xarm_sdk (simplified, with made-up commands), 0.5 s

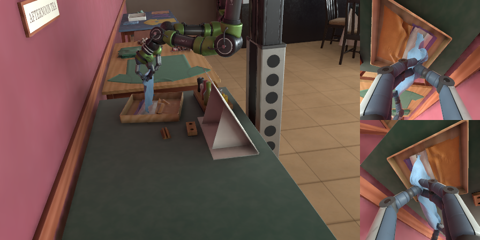R 452 -202 208, 20 10 -97, -87 48 -13, 0, tips 0 -6 142, 12 5 144, -12 6 144. L 496 -34 221, 13 -24 -96, 98 20 8, 0, tips 0 -2 143, 12 -14 146, -12 -18 145. Base. Camera 467 1622 743, -7 -90 -42, -99 11 -7
right.set_servo_cartesian([451.9, -201.8, 208.4, -172.4, 10.6, -117.4])
right.set_gripper_position(0)
right.move_thumb(0.0, -5.9, 141.8)
right.move_index(11.5, 5.3, 144.1)
right.move_middle(-11.5, 5.8, 144.0)
left.set_servo_cartesian([496.3, -34.4, 221.1, 175.3, 15.1, 100.1])
left.set_gripper_position(0)
left.move_thumb(0.0, -1.7, 142.7)
left.move_index(11.5, -13.8, 146.2)
left.move_middle(-11.5, -18.2, 144.5)
base.move(0.0, 0.0, 0.0)

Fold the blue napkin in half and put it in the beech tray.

right.set_servo_cartesian([452.4, -196.2, 193.2, -172.2, 10.2, -117.4])
right.move_thumb(0.0, 4.2, 136.8)
right.move_index(11.5, -2.6, 140.1)
right.move_middle(-11.5, -3.1, 140.0)
left.set_servo_cartesian([495.8, -28.8, 205.8, 175.4, 14.5, 100.1])
left.move_thumb(0.0, -14.3, 134.9)
left.move_index(11.5, 0.5, 140.8)
left.move_middle(-11.5, -10.3, 142.1)
